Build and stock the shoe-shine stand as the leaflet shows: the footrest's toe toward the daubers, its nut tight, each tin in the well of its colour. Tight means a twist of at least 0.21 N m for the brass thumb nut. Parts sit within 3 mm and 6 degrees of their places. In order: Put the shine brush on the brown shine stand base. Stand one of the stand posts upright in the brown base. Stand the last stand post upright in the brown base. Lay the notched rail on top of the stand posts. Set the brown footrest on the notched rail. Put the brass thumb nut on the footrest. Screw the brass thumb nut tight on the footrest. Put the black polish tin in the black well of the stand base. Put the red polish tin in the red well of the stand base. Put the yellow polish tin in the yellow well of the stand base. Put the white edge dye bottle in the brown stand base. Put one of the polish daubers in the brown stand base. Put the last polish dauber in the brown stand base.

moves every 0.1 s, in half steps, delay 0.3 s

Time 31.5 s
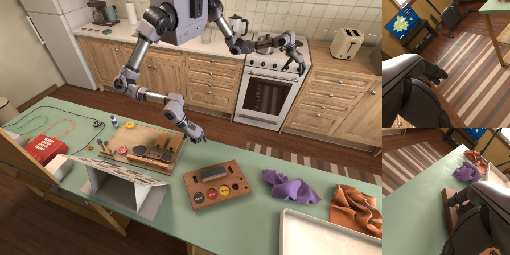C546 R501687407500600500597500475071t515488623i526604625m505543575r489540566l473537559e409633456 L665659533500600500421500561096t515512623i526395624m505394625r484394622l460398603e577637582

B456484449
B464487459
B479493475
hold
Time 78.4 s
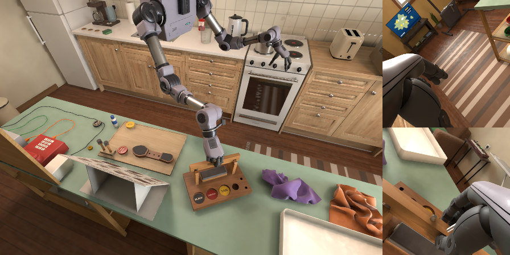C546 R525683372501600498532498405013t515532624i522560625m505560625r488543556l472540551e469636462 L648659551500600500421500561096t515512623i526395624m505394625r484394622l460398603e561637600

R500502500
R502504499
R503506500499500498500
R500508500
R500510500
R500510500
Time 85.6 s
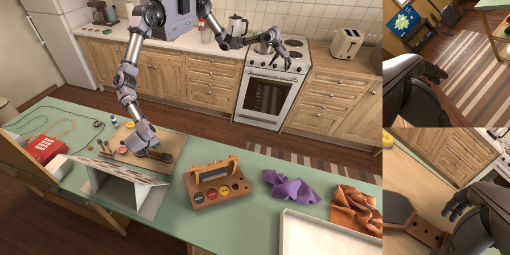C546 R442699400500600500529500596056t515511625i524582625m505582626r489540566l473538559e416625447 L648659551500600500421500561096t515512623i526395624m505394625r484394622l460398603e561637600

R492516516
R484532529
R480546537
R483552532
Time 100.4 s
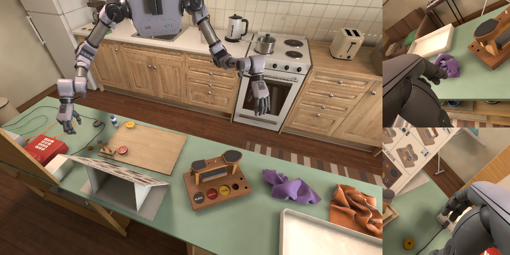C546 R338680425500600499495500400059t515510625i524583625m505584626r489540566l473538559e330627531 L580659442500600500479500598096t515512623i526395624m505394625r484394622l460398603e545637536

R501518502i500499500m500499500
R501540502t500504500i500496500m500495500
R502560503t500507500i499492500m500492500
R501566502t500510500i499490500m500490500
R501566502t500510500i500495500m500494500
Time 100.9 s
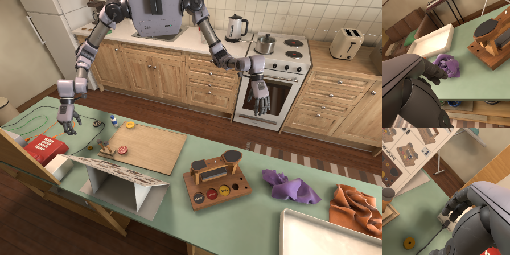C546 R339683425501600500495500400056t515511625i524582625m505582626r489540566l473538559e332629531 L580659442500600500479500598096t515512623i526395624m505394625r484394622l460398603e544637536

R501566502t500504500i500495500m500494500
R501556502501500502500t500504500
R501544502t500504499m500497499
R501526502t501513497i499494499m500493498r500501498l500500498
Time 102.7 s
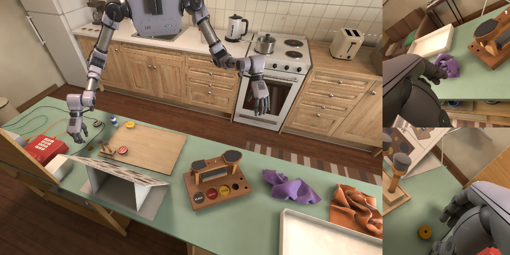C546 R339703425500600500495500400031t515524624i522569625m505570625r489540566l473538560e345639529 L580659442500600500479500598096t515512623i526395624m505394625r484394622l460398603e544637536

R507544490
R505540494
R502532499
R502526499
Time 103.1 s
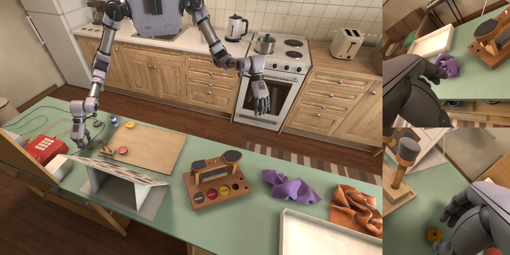C546 R342713422500600501495501400032t515524624i522569625m505570625r489540566l473538560e352643524 L580659442500600500479500598096t515512623i526395624m505394625r484394622l460398603e544637536

hold
hold
R500500500
hold
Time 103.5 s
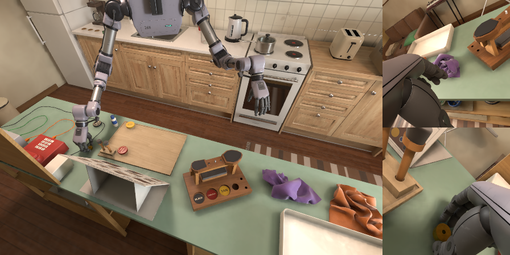C546 R342720421500600500495500400031t515524624i522569625m505570625r489540566l473538560e357644521 L580659442500600500479500598096t515512623i526395624m505394625r484394622l460398603e544637536

Rt500502500i500499500m500498500
Rt500505500i500495500m500495500
Rm500495500
Rt500504500i500495500m500495500
Rt500499500i500495500m500495500
Rt500503499i500498499m500498499
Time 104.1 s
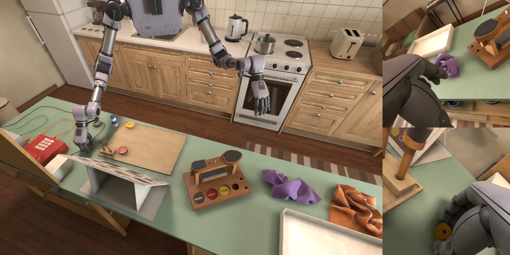C546 R342720421500600500495500400025t515526624i522567625m505567625r489540566l473538560e357644521 L580659442500600500479500598096t515512623i526395624m505394625r484394622l460398603e544637536

Rt501511497i500497498m500497498r500500498l500500498
Rt502519495i500495498m500495497r500500497
Ri499493498m500493497r500500497l500500497
Ri499492498m500492497r500500497
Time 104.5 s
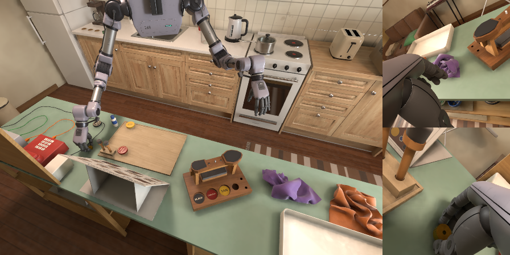C546 R342719421500600500495500400023t515526624i522563625m505563626r489540566l473538560e357644521 L580659442500600500479500598096t515512623i526395624m505394625r484394622l460398603e544637536

Rr500500497l500500498
Rr500500497l500500498
Rr500500497l500500498
hold
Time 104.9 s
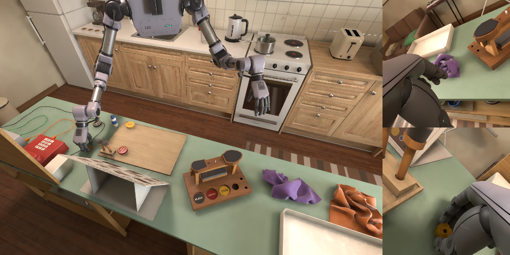C546 R342720421500600500495500400020t515530624i522564625m505564625r489540562l473538556e357644521 L580659442500600500479500598096t515512623i526395624m505394625r484394622l460398603e544637536

Rr500501498l500501498
hold
R500498500
R500490500r500501499l500501498
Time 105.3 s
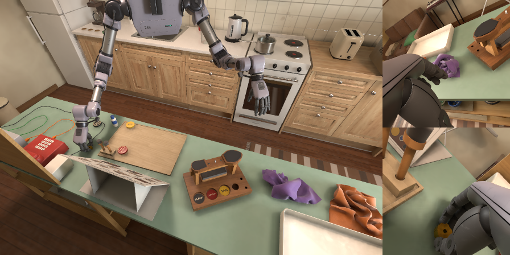C546 R342720421500600500495500400020t515530624i522564625m505564625r488541558l473539553e357644521 L580659442500600500479500598096t515512623i526395624m505394625r484394622l460398603e544637536

R500478500500498500500
R500460497500494500500
R504448495500490500500r500501499l500501499
R511440487500476500500
R519436479500460500500
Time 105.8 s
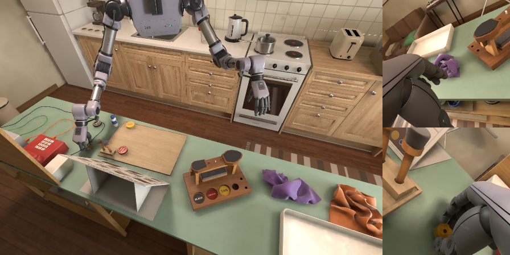C546 R342717421500600500496500400020t515530624i522564625m505564625r488542557l472539551e356644521 L580659442500600500479500598096t515512623i526395624m505394625r484394622l460398603e544637536

R524428472500448500500
R529418469499440498500
R531414468500434497500
R533410464502432499500
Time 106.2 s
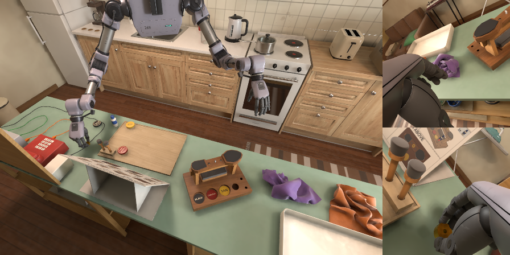C546 R345704418499600500517500401020t515530624i522564625m505564625r488543556l472540550e350641522 L580659442500600500479500598096t515512623i526395624m505394625r484394622l460398603e544637536

R533410464502434499500
R533412467500434497500
R529418469500438497500
R528424470502442499500
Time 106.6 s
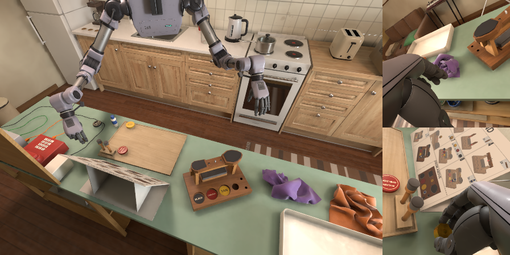C546 R352685411499600500563500422020t515530624i522564625m505564625r488543556l472540550e345632508 L580659442500600500479500598096t515512623i526395624m505394625r484394622l460398603e544637536

R526434474502450499500
R524440478500454500500
R520448480500460500500
R517454483502466499500
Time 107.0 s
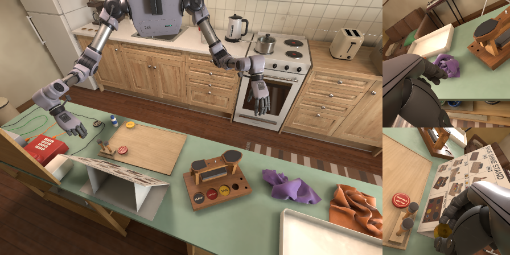C546 R358669405500600500589500454020t515530624i522564625m505564625r488543556l472540550e350624492 L580659442500600500479500598096t515512623i526395624m505394625r484394622l460398603e544637536

R512472489502478499500
hold
hold
hold
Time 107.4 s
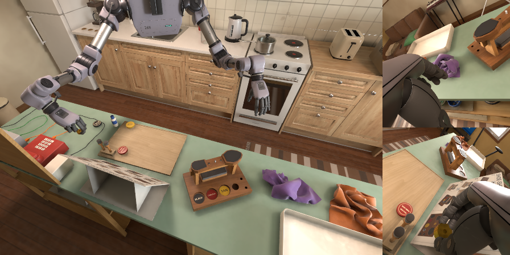C546 R361660402501600500597499476020t515530624i522564625m505564625r488543556l472540550e355619483 L580659442500600500479500598096t515512623i526395624m505394625r484394622l460398603e544637536

B501501501
B505505507
B512512519
B521522534
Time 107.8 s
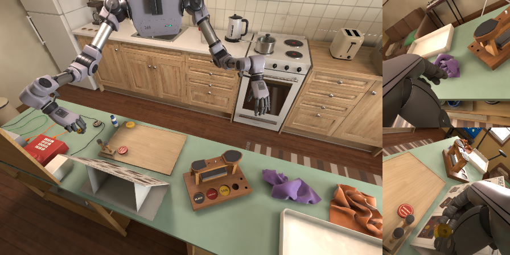C546 R362660402500600500597500477020t515530624i522564625m505564625r488543556l472540550e356617481 L580659442500600500478500598096t515512623i526395624m505394625r484394622l460398603e545637536

B530532548
Rt500515496 B537540559
B541545566
B543547570
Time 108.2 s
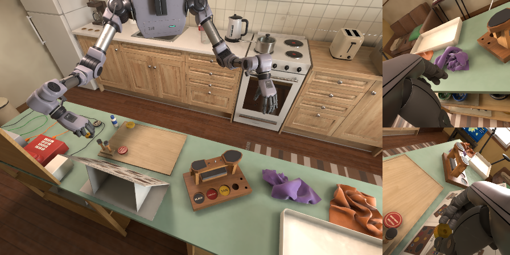C546 R385660389500600500599500486020t515530624i522564625m505564625r488543556l472540550e373617468 L599659449500600500470500595096t515512623i526395624m505394625r484394622l460398603e556637539

R500500500 B544549573
B544550573
B541546568
Rt503515495 B536541560
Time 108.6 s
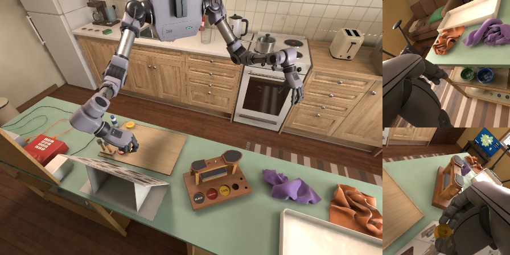C546 R445660369500600500600500506020t514529624i522563625m505564625r488543556l472540550e417617443 L643659470500600500452500587096t515512623i526395624m505394625r484394622l460398603e582637550

B531535552
B525526540
B516516526
B507507512
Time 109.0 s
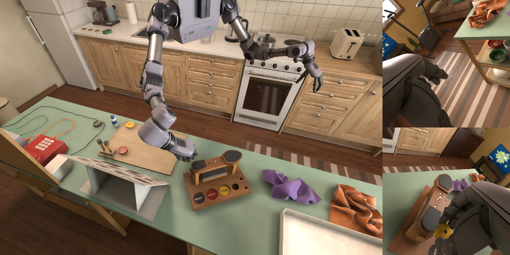C546 R496660361500600500597500522020t514530624i522563625m505564625r488543556l472540550e452617432 L675659494500600500438500578096t515512623i526395624m505394625r484394622l460398603e600637561

hold
hold
hold
hold
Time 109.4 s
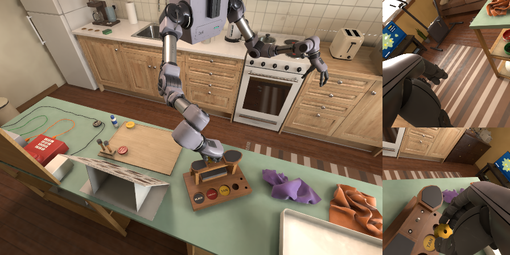C546 R516660361500600500596500529020t515530624i522563625m505564625r488543556l472540550e472617427 L686659505500600500433500574096t515512623i526395624m505394625r484394622l460398603e609637569

hold
hold
R509516513502500499500
R519534526503500498500
R525548538504498495500
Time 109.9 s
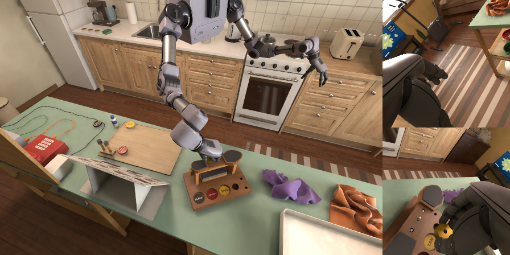C546 R516660361500600500596500528020t515530624i522563625m505564625r488543556l472540550e472617427 L686659504500600500433500574096t515512623i526395624m505394625r484394622l460398603e608637568

R527552540504498495500
R527550537
R525546534502500496500
R515538521502500496500
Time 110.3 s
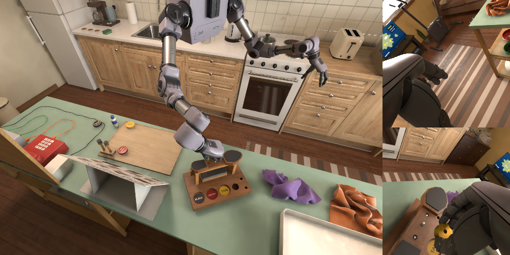C546 R519666365502600502596497529020t515530624i522563625m505564625r488543556l472540550e472622430 L686659504500600500433500574096t515512623i526395624m505394625r484394622l460398603e608637568

R508532511
R505518504
hold
R497500500
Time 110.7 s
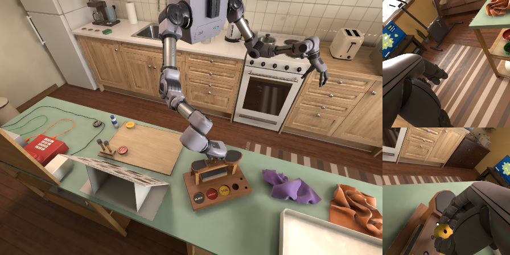C546 R524676372505600504595494529020t515530624i522563625m505564625r488543556l472540550e472627435 L686659504500600500433500574096t515512623i526395624m505394625r484394622l460398603e609637568

hold
hold
hold
hold
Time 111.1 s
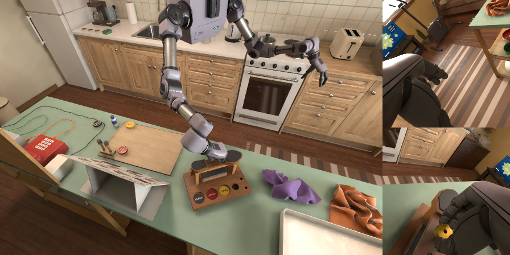C546 R525678373505600504595494529020t515530624i522563625m505564625r488543556l472540550e472628436 L686659504500600500433500574096t515512623i526395624m505394625r484394622l460398603e609637568

R497500500
hold
hold
R502498499
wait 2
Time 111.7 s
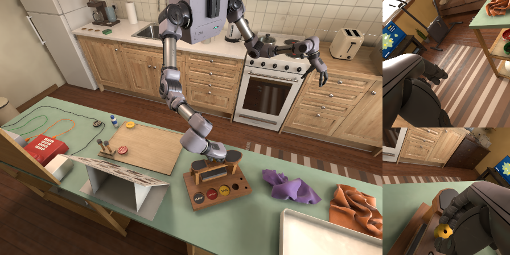C546 R524678373505600504595494529020t515530624i522563625m505564625r488543556l472540550e472628436 L686659504500600500433500574096t515512623i526395624m505394625r484394622l460398603e609637568

R500502500
R500506500
R500508500
R500510500
R500510500
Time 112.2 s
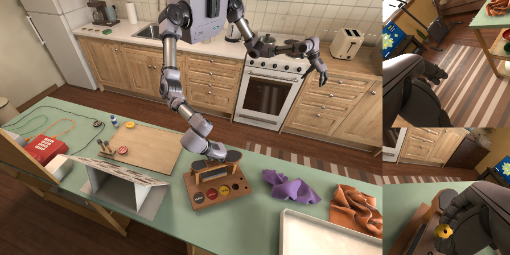C546 R524678373505600504595494529020t515530624i522563625m505564625r488543556l472540550e472628436 L686659504500600500433500574096t515512623i526395624m505394625r484394622l460398603e609637568

R500510500
R500508500
R500508500t503515496m500491496
hold
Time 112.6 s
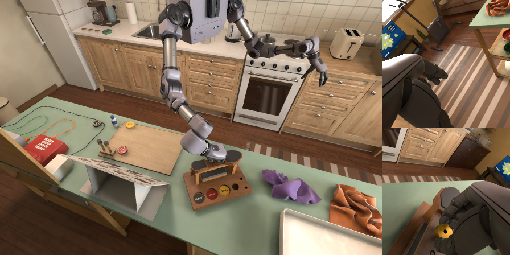C546 R524680373505600504595494529020t515530624i522563625m505564625r488543556l472540550e473628436 L686659504500600500433500574096t515512623i526395624m505394625r484394622l460398603e609637568

R500500500
hold
R498500501
hold
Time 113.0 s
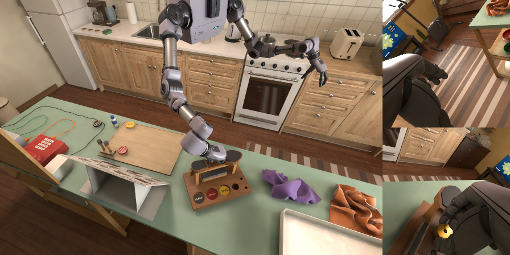C546 R524681372505600504595494529019t515530624i522564625m505564625r488543556l472540550e474628436 L686659504500600500433500574096t515512623i526395624m505394625r484394622l460398603e609637568

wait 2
R502502499497540507500
R504502499494582512500t502519494i499491497m500489495
R505502504494602509500t502520493i499490497
R504500502497604502500
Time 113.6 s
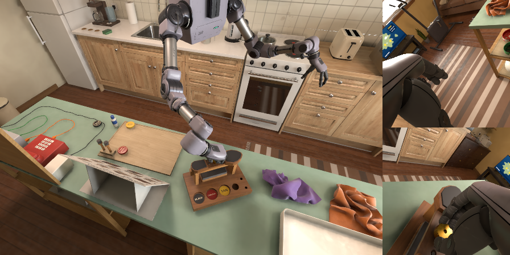C546 R525681372503600503598497520020t516530624i522564625m505564625r488543556l472540550e471630438 L686659504500600500433500574096t515512623i526395624m505394625r484394622l460398603e609637568

R502500499499602498500
R500502500499604498500
R502502499498604501500
R502502499498602501500
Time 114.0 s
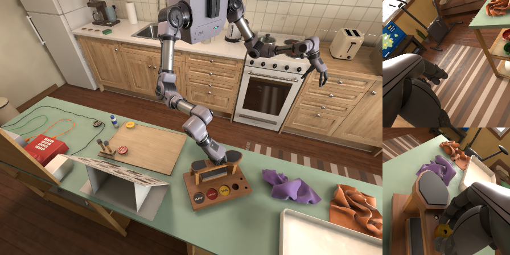C546 R525681372499600501586501450019t515530624i522563625m505564624r488543556l472540550e464641452 L686659504500600500433500574096t515512623i526395624m505394625r484394622l460398603e609637568

R500502500498604501500
R500500500498600501500
R501500502498578501500
R501500502500552503500
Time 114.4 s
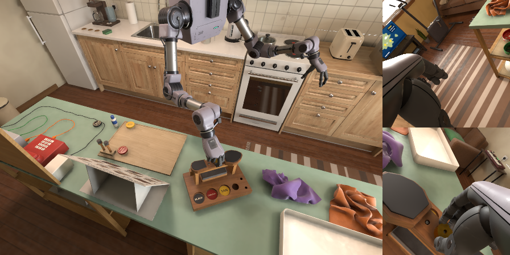C546 R525681372500600501531501405019t515530624i522563625m505564624r488543556l472540550e475647463 L686659504500600500433500574096t515512623i526395624m505394625r484394622l460398603e608637568

R500500500500538503500
R500500500500534503500
R500502500500534500500
R500502500500538500500
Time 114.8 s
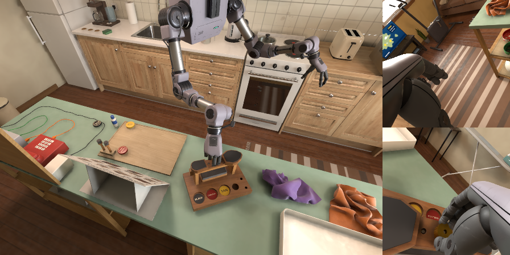C546 R525681372500600500487500401019t515530624i522563625m505564624r488543556l472540550e486647465 L686659504500600500433500574096t515512623i526395624m505394625r484394622l460398603e608637568

R500502500500562500500
R498502501501582502500
R500500500501574502500
R498500501501550502500t501520493m500489496
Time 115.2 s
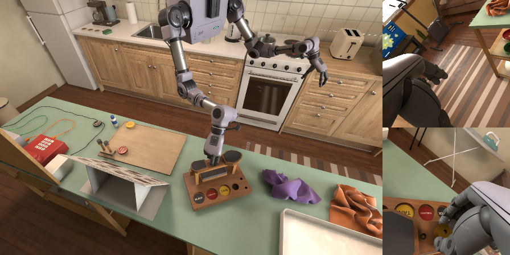C546 R525681372500600500457500410019t515530624i522563625m505564624r488543556l472540550e493645464 L686659504500600500433500574096t515512623i526395624m505394625r484394622l460398603e608637568

R500500503500536500500
R501502502500534500500
R500502500501534502500
R500502500501538502500
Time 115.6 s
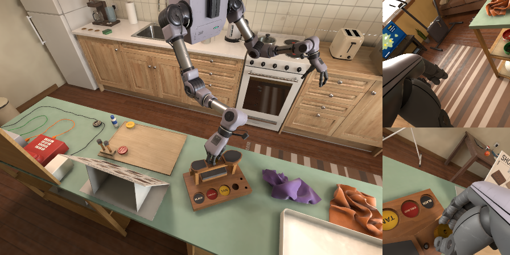C546 R525681372500600500424500435019t515530624i522563625m505564625r488543556l472540550e502639459 L686659504500600500433500574096t515512623i526395624m505394625r484394622l460398603e608637568

R500502500500560500500
R498502501500578500500
R500500503500560500500
hold
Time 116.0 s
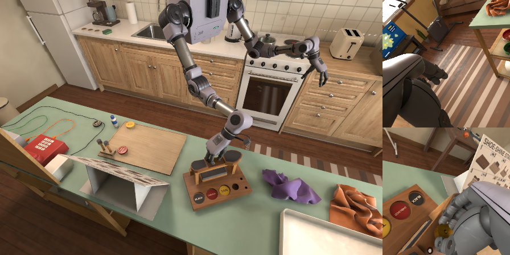C546 R525681372500600500408500462019t514530624i522563625m505564625r488543556l472540550e508633453 L686659504500600500433500574096t515512623i526395624m505394625r484394622l460398603e608637568

R500502503
hold
R500502500500492500500t502515496i500493498m500491497
R500496500502454499500t501505499i500498499m500497499
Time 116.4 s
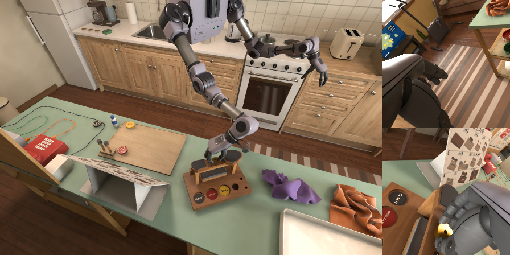C546 R525681372500600500401500488019t514530624i522563625m505564625r488543556l472540550e512626447 L686659504500600500433500574096t515512623i526395624m505394625r484394622l460398603e608637568

R501488502502412499500t499500500i500501500m500501500
R500488503500388500500t499500500
R500492500497384500500t499500500m500501500
R499496498499384498500t500500499i500501500
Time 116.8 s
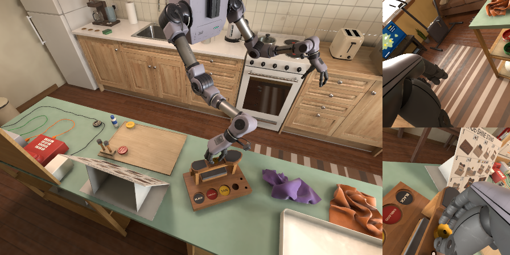C546 R525681372500600501406500467021t515529624i522564625m505564625r488543556l472540550e510629450 L686659504500600500433500574096t515512623i526395624m505394625r484394622l460398603e609637568

R498498501500384500500t500497500i500502500m500503500
R500498500499382498500t500493500i501506500m500506500r500499503l500499503
R500498500499380498500r500498506l501498505
R499498498499384498500r500497507l501498506
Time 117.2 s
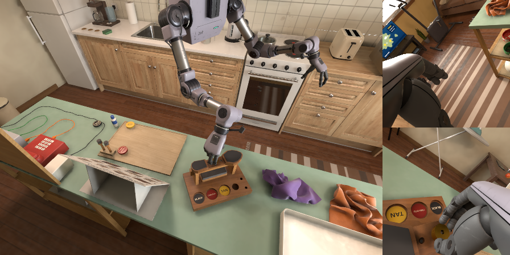C546 R525679372500600501459501409023t514528624i522566625m505566625r488543556l472540550e496644463 L686659504500600500433500574096t515512623i526395624m505394625r484394622l460398603e609637568

R499496498499384498500r500499505l500499505
R499496498500382497500r500500504l500499504
R499496498502382496500
R500496497502384496500l500500501
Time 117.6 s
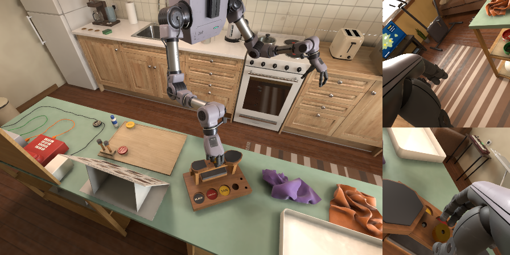C546 R525680373498600501549501413036t514522624i523572625m505572625r489540563l473538557e472646461 L686659504500600500433500574096t515512623i526395624m505394625r484394622l460398603e609637568

R499498498502384496500r500500501
R499504498500382497500
R500508497500392497500
R504506499502430496500
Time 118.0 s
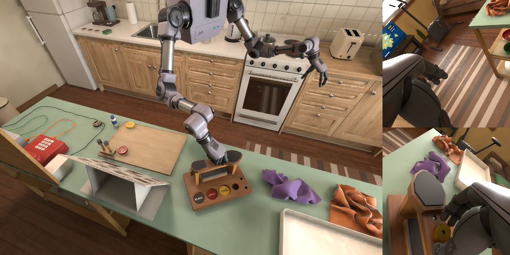C546 R525680373498600500595502468036t514521624i523572625m505572625r489540565l473537559e464640451 L686659504500600500433500574096t515512623i526395624m505394625r484394622l460398603e609637568

R503500500503470498500
hold
hold
hold
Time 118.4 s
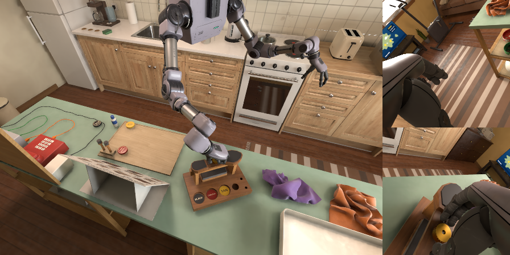C546 R525681372500600500596500529036t514521624i523572625m505572625r489540566l473538559e475629437 L686659504500600500433500574096t515512623i526395624m505394625r484394622l460398603e608637568

hold
hold
R502502499
hold
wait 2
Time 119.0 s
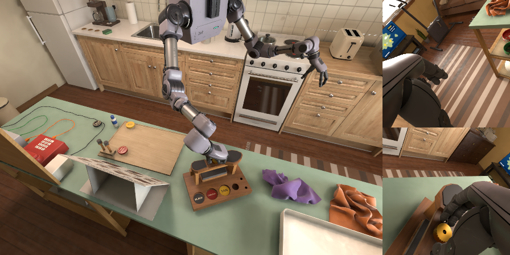C546 R525681372500600501596500529036t514521624i523572625m505572625r489540566l473538559e475629437 L686659504500600500433500574096t515512623i526395624m505394625r484394622l460398603e609637568

Rt501501500i500499500m500498500
Rt501504500i500495500m500495500
Rt500508500i499492500m500492500
Rt500510500m500495500
Rt500503500i500495500m500495500
Rt501504499i500497499m500497499
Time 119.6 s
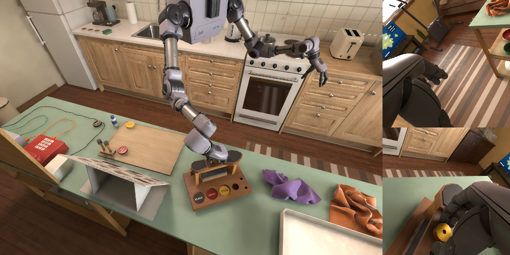C546 R525681372500600501596500529027t515525624i522567625m505567625r489540566l473538559e475629437 L686659504500600500433500574096t515512623i526395624m505394625r484394622l460398603e609637568

R501500502t502520493i499490496m500490495r500500498l500500498
Rt504535485i499483494m500484492r500500497
R500498500500506500500t505538482i498481493m500482491r500500497l500500497
R500498500498540501500t505538482i498481493m500481491r500500497
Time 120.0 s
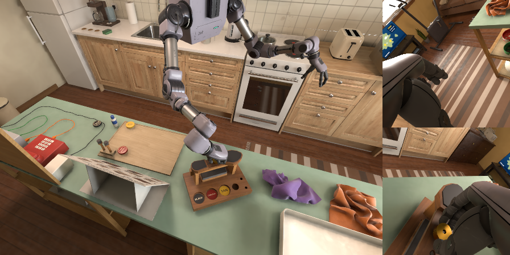C546 R525681372500600501596500529022t515527624i522564625m505564625r489540566l473538559e475629437 L686659504500600500433500574096t515512623i526395624m505394625r484394622l460398603e609637568

R500500500498578501500t504534484i499482493m500482492r500500497l500500498
R498500501500600500500t504528489i499485495m500486494r500500497l500500498
R502500499499602498500t505530487i499484494m500484493r500500497l500500498
R503500500497602500500t505532486i499483494m500483492r500501497l500501498
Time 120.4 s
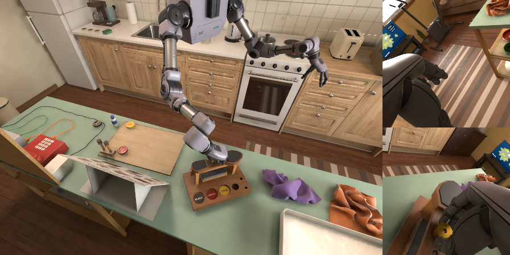C546 R525681372499600500600501502019t514530623i522563625m505563625r489540561l473538556e469634442 L686659504500600500433500574096t515512623i526395624m505394625r484394622l460398603e609637568

R501500502497602500500r500501497l500501498
R501500502497604500500t505531487i499484494m500484493l500501498
R502500499498604501500t505530488i499485495r500501499
R502500499498606501500t505529488m500485493l500501499
